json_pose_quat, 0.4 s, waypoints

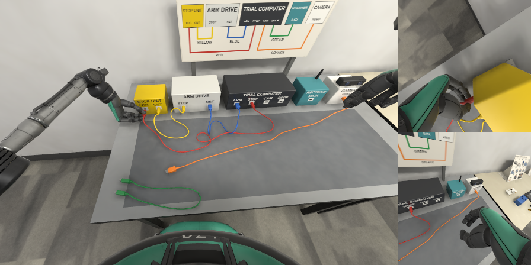R 420 -406 237, 5 32 -95, 68 -70 -20, 19, tips 17 49 121, 21 82 126, 4 83 125, -10 40 66, -21 39 59. L 569 245 43, 13 -85 -51, 18 -48 86, 7, tips 14 -35 124, 24 -58 125, 6 -57 125, -10 -42 57, -22 -41 52. Base. Head 0 49. Camera 115 0 526, 59 0 -81, 0 -100 0
{"right": {"position": [0.420, -0.406, 0.237], "rotation": [0.142, -0.919, -0.360, -0.081], "gripper": 0.019, "thumb": [0.017, 0.049, 0.121], "index": [0.021, 0.082, 0.126], "middle": [0.004, 0.083, 0.125], "ring": [-0.010, 0.040, 0.066], "little": [-0.021, 0.039, 0.059]}, "left": {"position": [0.569, 0.245, 0.043], "rotation": [0.497, 0.861, 0.109, 0.011], "gripper": 0.007, "thumb": [0.014, -0.035, 0.124], "index": [0.024, -0.058, 0.125], "middle": [0.006, -0.057, 0.125], "ring": [-0.010, -0.042, 0.057], "little": [-0.022, -0.041, 0.052]}, "base": [0.000, 0.000, 0.000], "head": [-0.001, 0.848]}

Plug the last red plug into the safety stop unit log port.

{"right": {"position": [0.419, -0.406, 0.237], "thumb": [0.016, 0.048, 0.121], "middle": [0.004, 0.083, 0.126], "ring": [-0.010, 0.040, 0.065], "little": [-0.022, 0.039, 0.059]}, "left": {"position": [0.560, 0.242, 0.042], "gripper": 0.021, "thumb": [0.015, -0.029, 0.124], "index": [0.024, -0.064, 0.125], "middle": [0.006, -0.064, 0.125], "ring": [-0.010, -0.040, 0.066], "little": [-0.021, -0.039, 0.057]}, "head": [-0.002, 0.847]}
